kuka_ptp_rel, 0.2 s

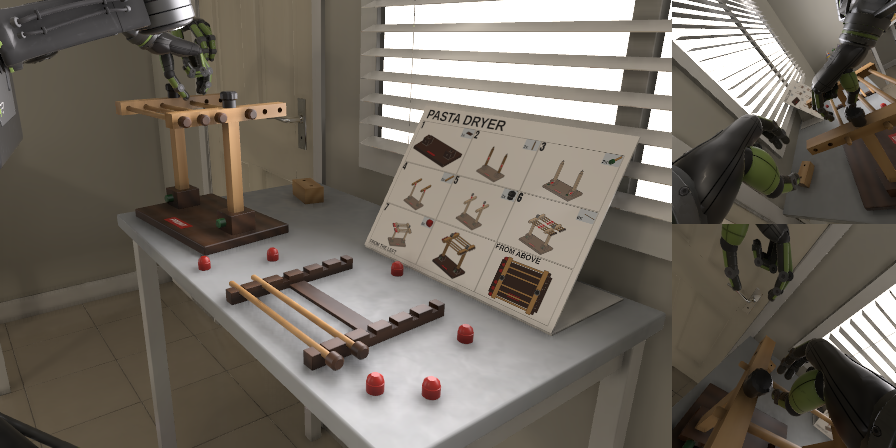R joints 105 -10 -88 94 52 -87 86, 429 204 281, 26 4 -97, 91 32 26, 22, tips 14 29 124, 22 66 125, 4 66 125, -10 40 66, -22 39 60. L joints 98 82 -80 91 136 -64 -50, 472 355 337, 24 -35 -91, -52 75 -42, 46, tips 15 -16 124, 23 -77 125, 6 -77 125, -10 -40 66, -21 -39 59. Torso joints 471. Base. Camera 257 -1054 401, 35 88 -33, 93 -37 0

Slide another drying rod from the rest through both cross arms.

R: PTP_REL {A1 2.88, A2 5.91, A3 1.41, A4 4.76, A5 4.45, A6 -0.30, A7 -0.81}
R: GRIP(22.3)
L: PTP_REL {A1 0.08, A2 -0.08, A3 0.03, A4 -0.03, A5 -0.07, A6 -0.06, A7 0.13}
L: GRIP(46.2)
